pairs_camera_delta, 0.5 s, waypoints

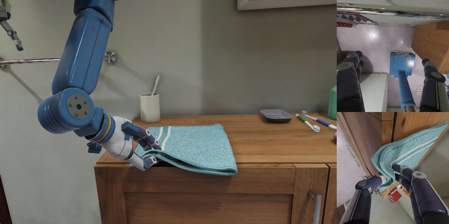R -36 100 570, 59 43 68, -13 -78 61, 1, tips 0 -13 147, 12 6 147, -12 5 147. L -596 -227 843, 5 97 25, 99 -2 -11, 126, tips 0 75 145, 12 -74 147, -12 -74 147. Camera 267, -5 -97 -25

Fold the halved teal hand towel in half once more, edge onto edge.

R: position x=+4 y=-30 z=+26 rotation rx=-12.7 ry=+6.4 rz=+8.9 grip=-1 thumb thumb_x=+0 thumb_y=+33 thumb_z=-21 index index_x=+0 index_y=-25 index_z=-15 middle middle_x=+0 middle_y=-27 middle_z=-16 | L: position x=+0 y=+0 z=+0
